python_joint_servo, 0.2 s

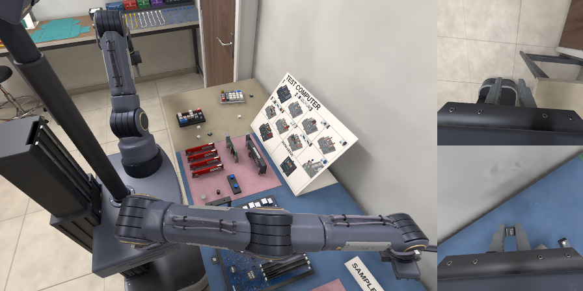R joints 25 63 12 32 -37 55 16, 714 -508 54, 38 -22 -90, -49 -87 0, 18. L joints 68 16 -22 79 6 66 0, 101 679 133, 0 0 -100, 100 -1 0, 29. Torso joints 505. Base. Camera 189 -512 770, 20 64 -74, 95 -32 -2
right.servo_j([0.435, 1.094, 0.215, 0.550, -0.651, 0.962, 0.273])
right.gripper.move(0.018)
left.servo_j([1.184, 0.276, -0.383, 1.377, 0.104, 1.157, -0.001])
left.gripper.move(0.029)
torso.move(0.505)
base.move(0.000, 0.000, 0.000)

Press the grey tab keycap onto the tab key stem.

right.servo_j([0.499, 0.906, 0.384, 0.837, -0.667, 0.923, 0.027])
right.gripper.move(0.016)
